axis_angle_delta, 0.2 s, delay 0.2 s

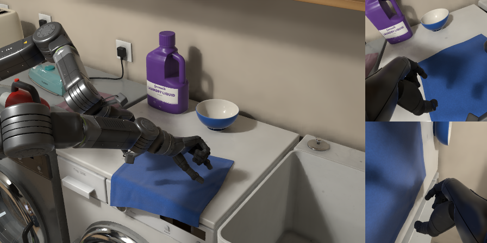R 761 -138 905, 63 -40 -67, 54 84 0, 34, tips 15 13 124, 15 80 125, 6 44 74, -10 40 66, -21 39 59. L 570 -13 938, 25 -16 -96, -54 -84 0, 33, tips 15 -13 124, 15 -80 125, 6 -43 75, -10 -40 66, -21 -39 59. Camera 531 -1107 1615, 15 86 -49, 99 -17 1

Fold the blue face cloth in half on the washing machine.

right position: 0.2 -0.1 -2.0; gripper: 3.3; thumb: 0.0 -0.1 0.0; index: 0.0 0.0 0.0; middle: 0.0 0.0 0.0; ring: -0.1 0.0 0.0; little: 0.0 0.0 0.0
left position: 0.1 0.0 -4.3; rotation: -0.57 -0.82 -0.01 3.1; thumb: 0.0 0.0 0.0; index: 0.0 -0.1 0.0; middle: 0.0 0.0 0.0; ring: 0.0 0.0 0.0; little: 0.0 0.0 0.0
